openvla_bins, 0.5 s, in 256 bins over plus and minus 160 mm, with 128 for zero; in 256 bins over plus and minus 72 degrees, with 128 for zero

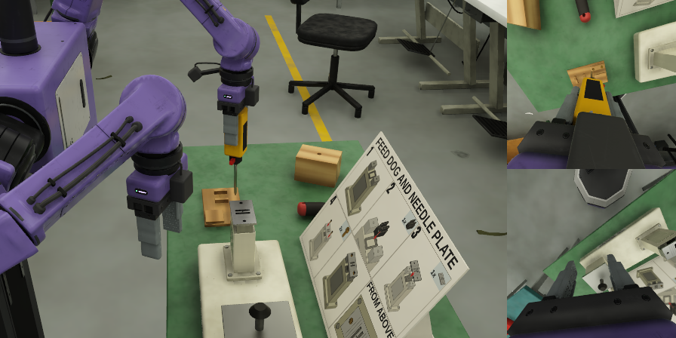R -135 99 876, -3 86 52, 34 -48 81, 57. L -39 -77 1288, -2 86 52, -32 48 -82, 46. Base. Camera 812, 2 -86 -52

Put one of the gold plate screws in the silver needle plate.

136 99 182 128 128 127 124 137 85 140 129 128 128 99 128 128 128
